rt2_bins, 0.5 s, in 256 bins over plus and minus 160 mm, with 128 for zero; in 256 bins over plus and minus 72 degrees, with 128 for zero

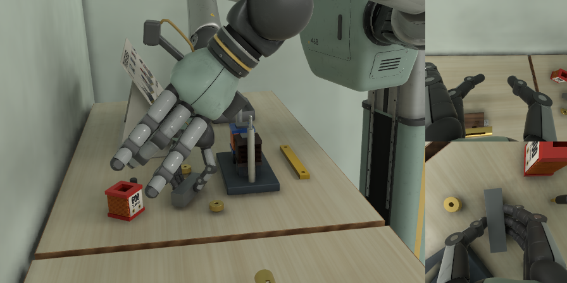R 567 126 34, 26 22 -94, 70 -71 3, 24, tips 0 -22 144, 23 19 147, 0 20 147, -23 20 146. L 754 543 295, 67 -26 -70, -36 -93 1, 41, tips 0 30 144, 23 -101 130, 0 -29 146, -23 -102 130. Base. Camera 881 1134 517, -33 -88 -34, -93 37 -5

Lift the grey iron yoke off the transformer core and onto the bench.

0 128 128 121 128 128 128 234 128 108 138 128 140 133 128 140 133 128 140 132 128 128 128 128 128 128 170 128 128 128 128 128 128 128 128 128 128 128 128 128 128 128
